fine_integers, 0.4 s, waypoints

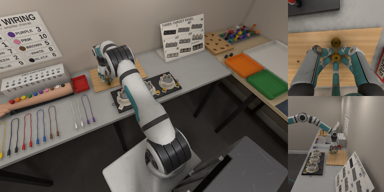R 755 -84 29, 0 0 -100, 95 31 0, 33, tips 0 -24 147, 23 -7 147, 14 20 146, -15 20 146, -23 -7 147. Base. Head -37 54. Camera 3 142 816, 47 -36 -81, -60 -80 0
75505,-8377,2863,-18420,-25448,59,3272,0,-2446,14660,2299,-716,14692,1419,1960,14650,-1452,1963,14632,-2345,-718,14659,0,0,0,-6433,9348

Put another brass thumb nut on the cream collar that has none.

75496,-8383,2709,-18425,-25456,53,1935,0,-1568,14660,1632,-511,14693,910,1297,14651,-943,1305,14632,-1482,-464,14660,0,-4,0,-6405,9331
